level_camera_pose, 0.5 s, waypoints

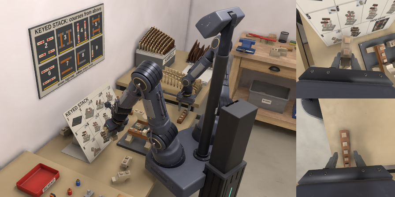R 299 1045 1608, 1 100 0, -90 0 44, 50. L -126 935 1191, -26 93 28, 73 0 68, 29. Base. Camera 1105, 3 52 86, 100 -6 0
R575761652501600500410500544050 L468734548474593528573500568029 B500500500

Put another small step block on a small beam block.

L491737576466592518546500589000
